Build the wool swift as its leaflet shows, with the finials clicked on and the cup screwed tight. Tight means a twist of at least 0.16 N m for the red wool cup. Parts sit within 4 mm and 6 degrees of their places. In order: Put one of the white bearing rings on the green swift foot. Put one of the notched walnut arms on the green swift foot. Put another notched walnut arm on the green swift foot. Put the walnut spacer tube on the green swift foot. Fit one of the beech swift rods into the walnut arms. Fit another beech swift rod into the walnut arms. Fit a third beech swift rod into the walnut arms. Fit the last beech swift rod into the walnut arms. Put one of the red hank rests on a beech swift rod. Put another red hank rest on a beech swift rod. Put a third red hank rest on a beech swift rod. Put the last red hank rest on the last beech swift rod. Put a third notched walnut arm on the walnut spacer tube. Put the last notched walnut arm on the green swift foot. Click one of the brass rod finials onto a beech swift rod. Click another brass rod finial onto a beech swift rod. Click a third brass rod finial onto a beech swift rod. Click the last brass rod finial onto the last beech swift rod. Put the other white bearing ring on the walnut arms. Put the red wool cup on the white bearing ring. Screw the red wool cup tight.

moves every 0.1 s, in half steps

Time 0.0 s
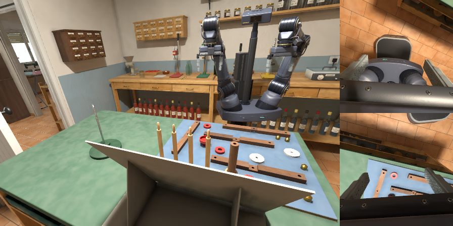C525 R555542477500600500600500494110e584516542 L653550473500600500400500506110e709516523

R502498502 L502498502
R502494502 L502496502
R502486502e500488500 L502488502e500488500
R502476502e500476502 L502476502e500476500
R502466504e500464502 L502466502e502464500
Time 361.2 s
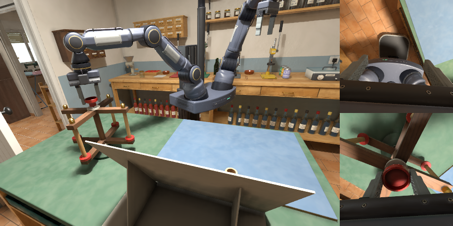C525 R414554405500600500596500527050e478493451 L615501458500600500420500440110e625466532

R500498504500606498500
R500498504500602498500
R500498504500604500500
R500496504500606498500
R500496504500604498500
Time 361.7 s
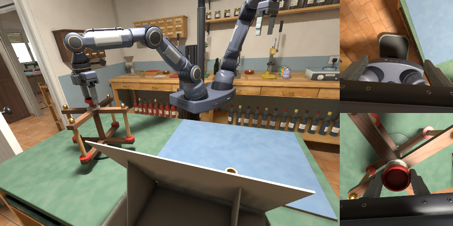C525 R414554405500600500581500441050e480493448 L615501458500600500420500440110e625466532

R498496504500604500500
R498498504498602500500
R498498504498604500500
R498498504500604500500
R498498504500604500500
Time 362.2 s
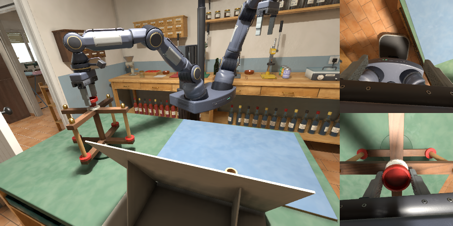C525 R414554405500600500485500401050e481494446 L615501458500600500420500439110e625466532

R500498504500604500500
R500498504500604500500e502502498
R500498504500606500500
R500498504500604500500
R500500504500606500500
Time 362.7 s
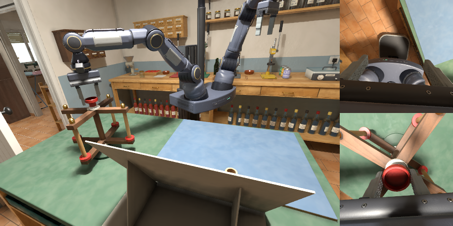C525 R414554405500600500414500449050e482495444 L615501458500600500420500440110e625466532

R500500504500604500500
R498500504500602500500
R498500504500604500500
R498500504500606500500
R500500504500598500500
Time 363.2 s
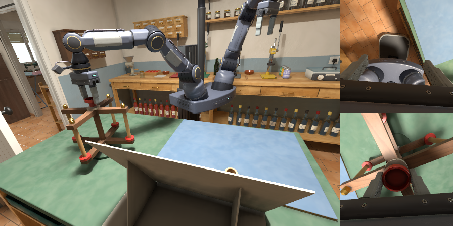C525 R414554405500600500415500552050e483496442 L615501458500600500420500440110e625466532

R500498504500562500500
hold
hold
hold
R500498504500500500514
R500498504500500500509
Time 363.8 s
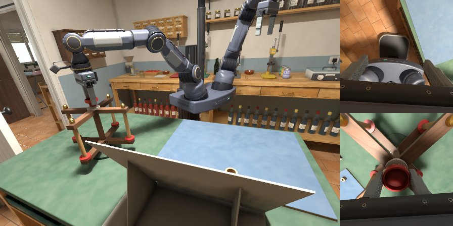C525 R414554405500600500432500573050e484496441 L615501458500600500420500440110e625466532

hold
hold
R502498502500476500500
R502498502500434500500
R500498504500406500500
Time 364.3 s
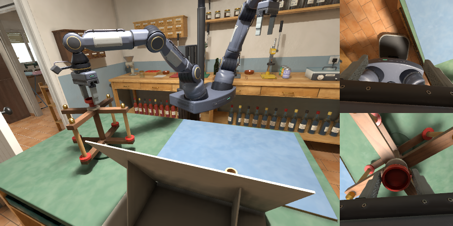C525 R414554405500600500412500547059e484496442 L615501458500600500420500440110e625466532

R500498504500398500500
R500498504500398500500
R500498504498396500500
R500498504498394500500
R500496504500398500500
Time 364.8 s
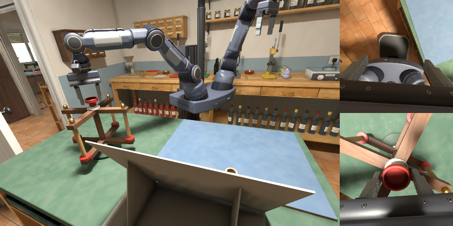C525 R414554405500600499407500462059e482495444 L615501458500600500420500440110e625466532

R502496502500396500500
R502498502500396500500
R500498504500394500500
R500498504500396500500
R500498504500394500500
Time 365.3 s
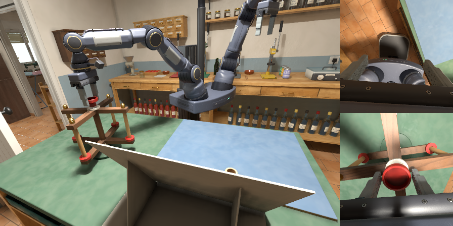C525 R414554405500600500492500400059e481494447 L615501458500600500420500440110e625466532

R500498504500398500500
R500498504500398500500
R500500504500396500500
R500500502500398500500
R502500502498394500500
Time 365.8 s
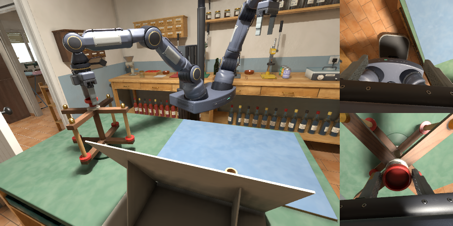C525 R414554405501600500578500438059e479494449 L615501458500600500420500440110e625466532

R500498504500396500500
R500498502500396502500
R500500502500398502500
R502498504500398500500
R502496502500396500500
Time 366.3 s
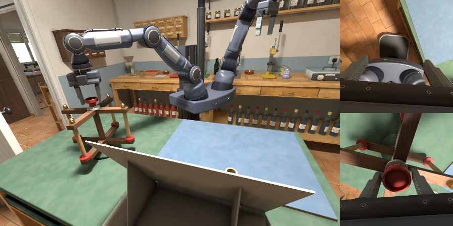C525 R414554405500600500598500522059e478493451 L615501458500600500420500440110e625466532

R502496504500396500500
R502498504500398500500
R500498504498398500500
R500496504498394500500
R502496502500398500500
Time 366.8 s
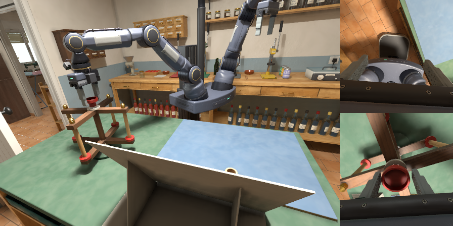C525 R414554405500600500526500597059e477493453 L615501458500600500420500440110e625466532

R502498502500396500500
R500500502500396500500
R500498504500420502500
R500498504498462500500
hold
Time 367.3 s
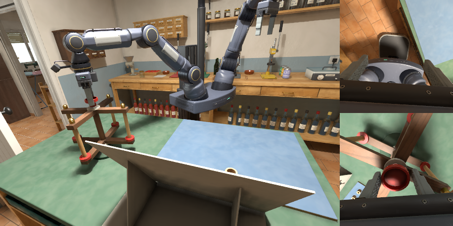C525 R414554406500600500461500592059e475493455 L615501458500600500420500440110e625466532

R502498502500500500500
R502498502500502500460
R500498502500502500460
R500498504500500500460
hold
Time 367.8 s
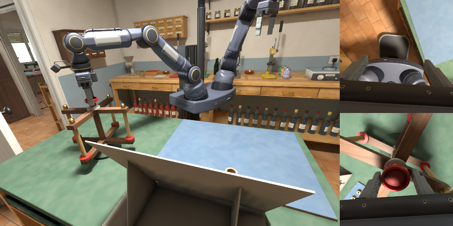C525 R414554406500600500461500592056e475493455 L615501458500600500420500440110e625466532

hold
R500498504500500502460
R500498504500500500490
R500498504500500500490
R500498504500524500490
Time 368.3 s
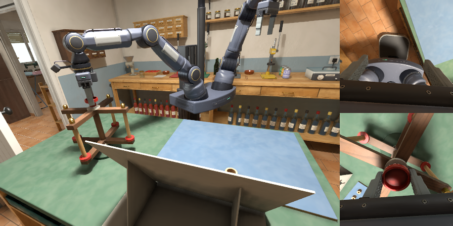C525 R414554405500600500463500593050e475493455 L615501458500600500420500440110e625466532

R500498504500566500500
R500498504500596500500
R500498504500604500500
R500498504500602500500
R498498506500604500500
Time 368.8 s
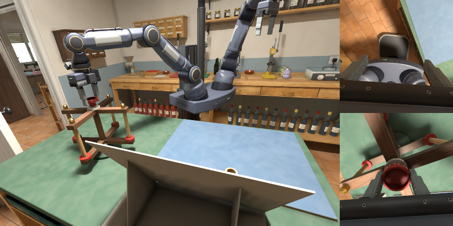C525 R414554405500600500549500587050e477493453 L615501458500600500420500440110e625466532

R498498506500604500500
R498498506500604500500
R498498506500604498500
R500498506500606498500
R500498506500606500500
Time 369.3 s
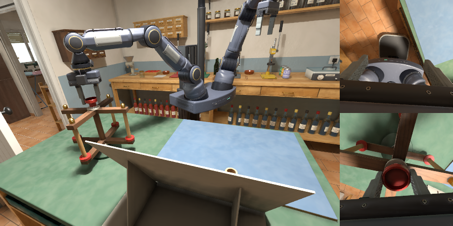C525 R414554405500600499600500507050e479493451 L615501458500600500420500439110e625466532

R500500506502606500500
R500500506500604498500
R500500506500602498500
R500500506500606498500
R500500504500606498500
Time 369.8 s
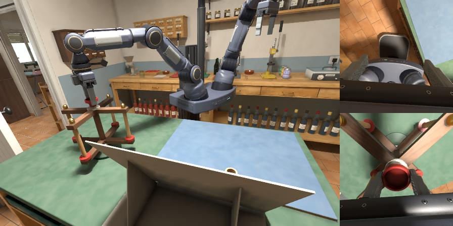C525 R414554405500600500560500420050e480493448 L615501458500600500420500440110e625466532

R500500504500602498500
R500500504500602498500
R500498504500604498500
R500498504498604500500
R500498504498604500500
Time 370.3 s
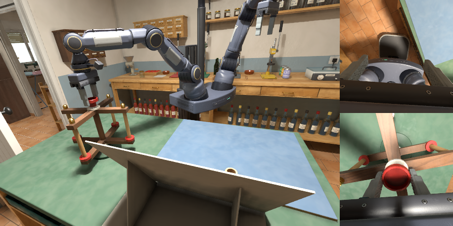C525 R414554405500600500466500406050e481494446 L615501458500600500420500440110e625466532

R500500504500604500500
R500500504500604500500
R500500504500602500500
R500500504500604500500
R500500504500604500500
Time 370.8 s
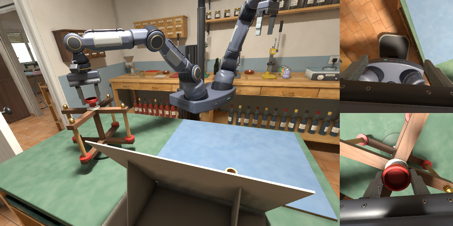C525 R414554405500600500403500476050e483495443 L615501458500600500420500440110e625466532

R500500504500604500500
R500500504500604500500
R500500504500602500500
R500498504500604500500
R498498504500582500500
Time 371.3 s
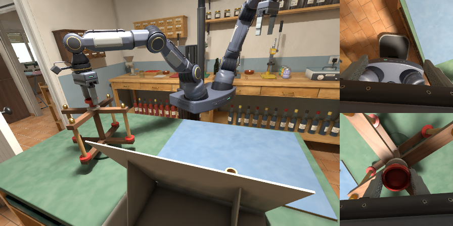C525 R414554405500600500426500567050e484496441 L615501458500600500420500440110e625466532

R498498504500536500500
hold
hold
R500498504500500500500
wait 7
R500498504500500500515
R500498504500500500510
hold
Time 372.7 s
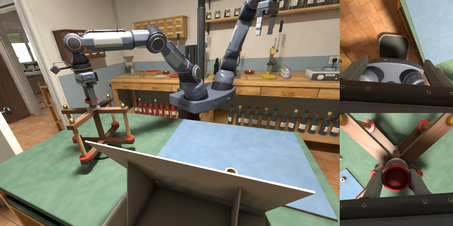C525 R414554405500600500432500573050e484496441 L615501458500600500420500440110e625466532

hold
hold
hold
hold
R502498502500472500500
R500498502500430500500
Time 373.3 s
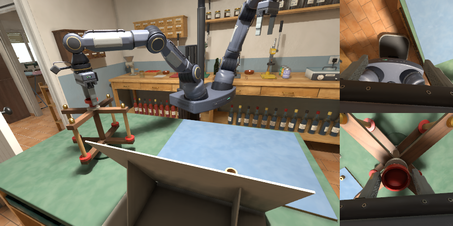C525 R414554405500600500426500568060e484496441 L615501458500600500420500440110e625466532

R498498504498404500500
R500498504498396500500
R502498504500396500500
R502498504500396500500
R500498502500398500500
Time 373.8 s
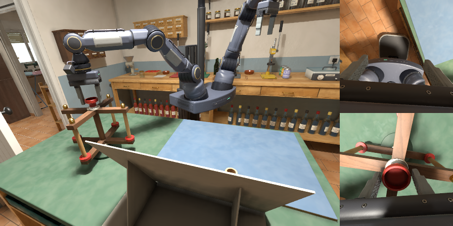C525 R414554405500600500402500478060e483495443 L615501458500600500420500440110e625466532

R500498502500396500500
R500498502500394500500
R500498504498398500500
R502498504500394500500
R502498504500394500500
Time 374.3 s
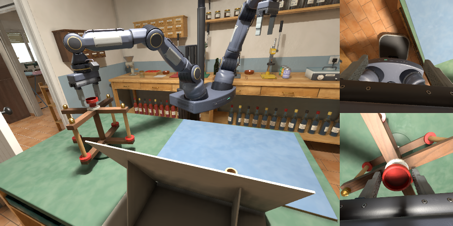C525 R414554405500600500464500407060e482494446 L615501458500600500420500440110e625466532

R500500502500396500500
R500500502500396500500
R500498504500398500500
R500496504500398500500
R500498502498396500500
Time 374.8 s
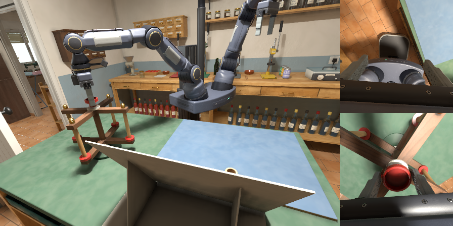C525 R414554405500600500550500413060e480494448 L615501458500600500420500440110e625466532

R500498502498396500500
R502498504500396500500
R500498504500396502500
R500498502500396502500
R500498502500396500500
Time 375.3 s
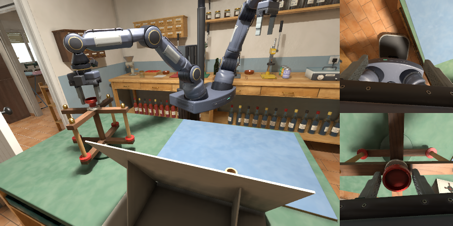C525 R414554405500600500600500504060e479493450 L615501458500600500420500440110e625466532

R500498504500396500500
R500498504500396500500
R502496504500396500500
R502498502500398500500
R502498504498398500500
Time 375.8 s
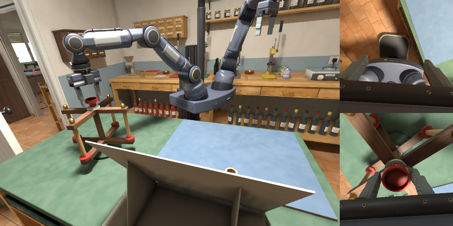C525 R414554405500600500552499586060e477493452 L615501458500600500420500440110e625466532

R500498504498396500500
R500496504500394502500
R500496502500396502500
R502496502500426500500
R500498502500464500500
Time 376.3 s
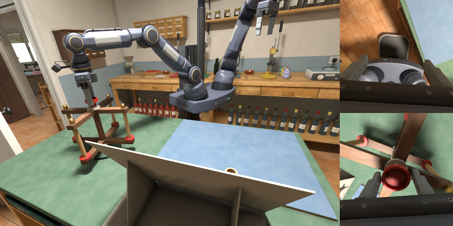C525 R414554405500600500464500593060e476493454 L615501458500600500420500440110e625466532

hold
R500498504500500500460
R502498504500502500460
R502498502498502500460
R502498502498500500460
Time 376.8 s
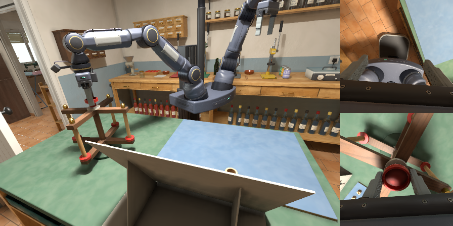C525 R414554405500600500461500592052e476493454 L615501458500600500420500440110e625466532

R500498504500500500490
R500498504500528500490
R500498504500570500490
R500500504500596500500
R500500504500602500500
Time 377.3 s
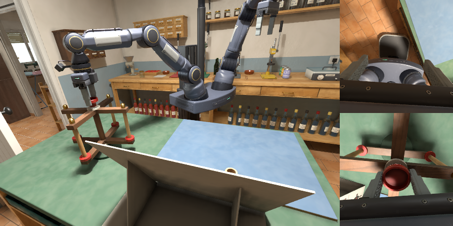C525 R414554405500600500494500600051e476493453 L615501458500600500420500440110e625466532

R500500504500604500500
R498500504500606500500
R498500504500604500500
R500500504500602500500
R500500504500602500500
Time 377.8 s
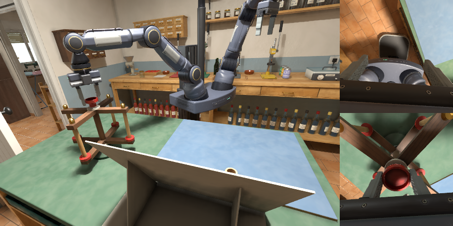C525 R414554405500600500580500560051e478493451 L615501458500600500420500439110e625466532

R500500504500606500500
R500500504500604500500
R500500504500604500500
R500500504498602500500
R500500504498604500500
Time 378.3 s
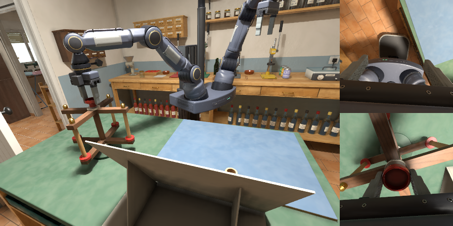C525 R414554405500600500590500457051e480493449 L615501458500600500420500440110e625466532

R500500504500606500500
R500500504500604498500
R500500504500604500500
R500500504500602500500
R500500504500606500500
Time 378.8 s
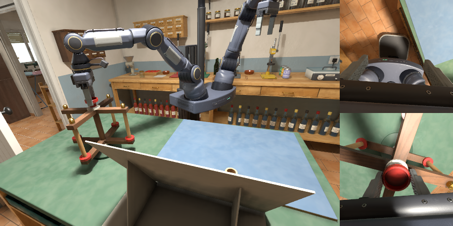C525 R414554405500600500524500403051e481494446 L615501458500600500420500440110e625466532

R500500504500606500500
R500500504500604500500
R500500504500602500500
R500500504498602500500
R500502504500604500500
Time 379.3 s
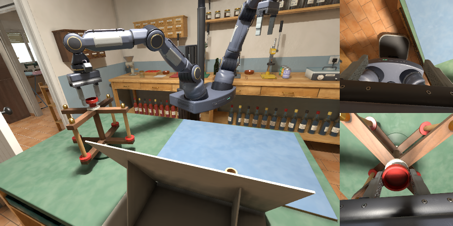C525 R414554405500600500425500434051e483495444 L615501458500600500420500440110e625466532

R500502504500606500500
R500502504500604500500
R500502504500604500500
R500502504500602500500
R500502504500606500500
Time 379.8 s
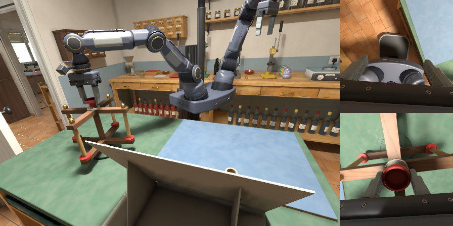C525 R414554405500600500404500527051e484496442 L615501458500600500420500440110e625466532

R500502504500602500500
R500502504500578500500
R500502504500534500500
hold
hold
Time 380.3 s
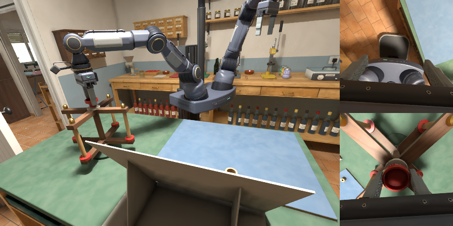C525 R414554405500600500432500574051e484497440 L615501458500600500420500440110e625466532

R500498504500500500500
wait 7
R500498504500500500515
R500498504500500500509
hold
hold
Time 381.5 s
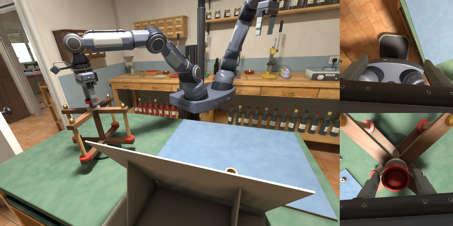C525 R414554405500600500433500574066e484497440 L615501458500600500420500440110e625466532

hold
hold
hold
R500498502500470500500
R500500504500428500500
R500500504500408500500
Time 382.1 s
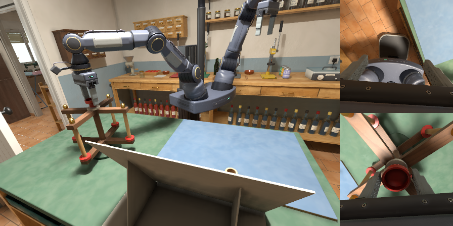C525 R414555405500600500416500555060e484497441 L615501458500600500420500440110e625466532

R500498504498402500500
R500498504498402500500
R500498504500404500500
R500498504500404500500
R500498502500404500500
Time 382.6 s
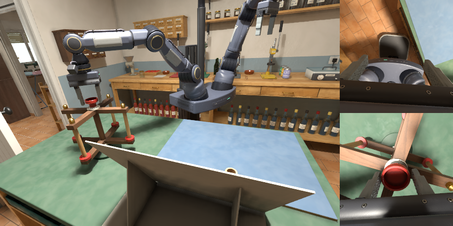C525 R414555405500600499406500465060e483495443 L615501458500600500420500440110e625466532

R500498502500404500500
R500498504500404500500
R500498504500402500500
R502498502500402500500
R502498502500402500500
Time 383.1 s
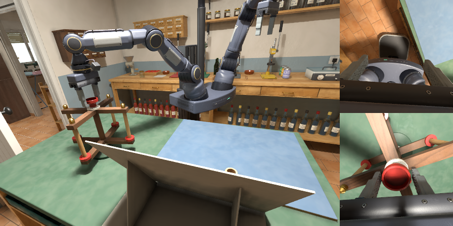C525 R414555405500600500470500405060e481495445 L615501458500600500420500440110e625466532

R502498504500404500500
R500498504498432500500
hold
R500498502500494500500
R502498502500500500460
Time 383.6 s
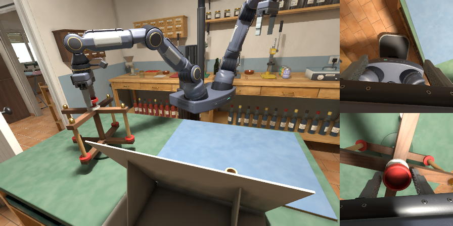C525 R414555405500600499519499402060e481494447 L615501458500600500420500440110e625466532

R502500502500500500460
R500498504500500500460
R500498504
R500498504500500500460
R500498504500500500490
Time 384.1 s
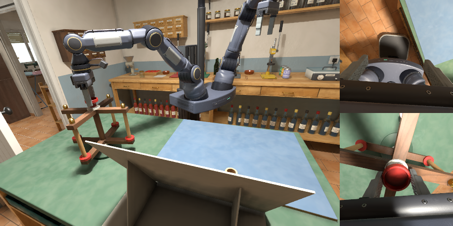C525 R414555405500600500519500402051e481494447 L615501458500600500420500440110e625466532

R500498504500502500490
R500498504500528500490
R500498504500562500500
R500498504500580500500
R500498504500588500500
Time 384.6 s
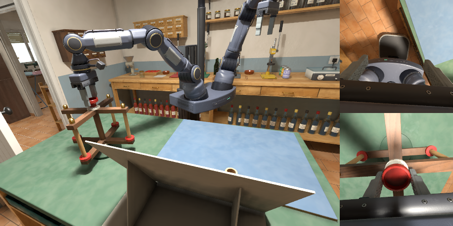C525 R414555405500600499481500402050e481494446 L615501458500600500420500440110e625466532

R500498504500580500500
R500498504500566500500
R500498502500556500500
R500498502500556500500
R500498502500556500500
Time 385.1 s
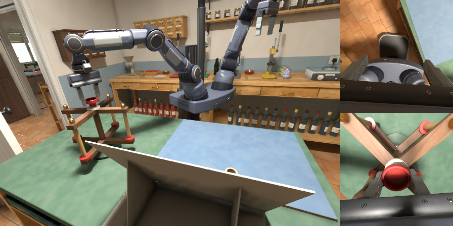C525 R414555405500600500426500432050e482495444 L615501458500600500420500440110e625466532

R500498502500556500500
R500498504500556500500
R500498504500554500500
R500498504500556500500
R500498504500554500500
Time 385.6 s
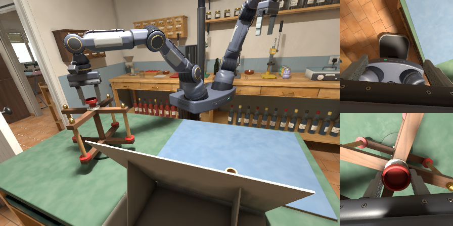C525 R414555405500600500402500479050e483495443 L615501458500600500420500440110e625466532

R500498504500544500500
R500498504500482500500
hold
hold
hold
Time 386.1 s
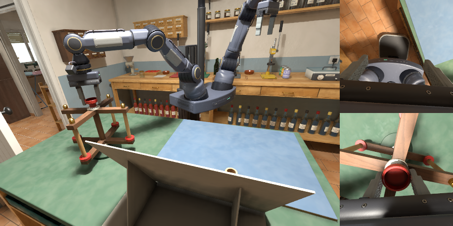C525 R414555405500600500402500482050e483495443 L615501458500600500420500440110e625466532

hold
R500498504500506500500
R500498504500514500500
R500498504500518500500
R500498504500516500500
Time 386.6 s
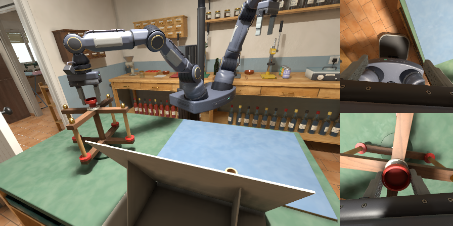C525 R414555405500600500401500489050e483495443 L615501458500600500420500440110e625466532

R500498504500512500500
hold
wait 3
R500498504500502500524
hold
hold
